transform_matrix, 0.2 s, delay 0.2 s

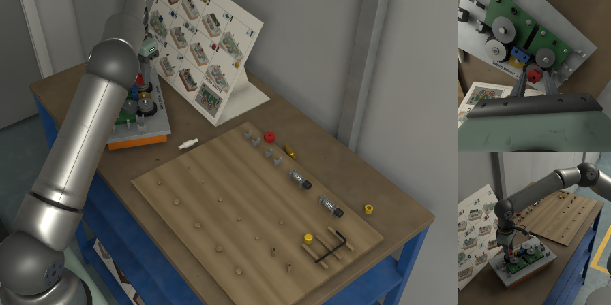R 524 445 97, 0 0 -100, -24 97 0, 35. Base. Camera -39 -680 1040, 43 56 -71, 80 -60 0
matrix: -0.970 -0.245 -0.004 0.524 -0.245 0.970 -0.003 0.445 0.004 -0.002 -1.000 0.097; gripper: 0.035
base: 0.000 0.000 0.000

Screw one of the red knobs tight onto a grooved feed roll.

matrix: -0.852 -0.524 0.000 0.524 -0.524 0.852 -0.005 0.445 0.002 -0.004 -1.000 0.097; gripper: 0.016
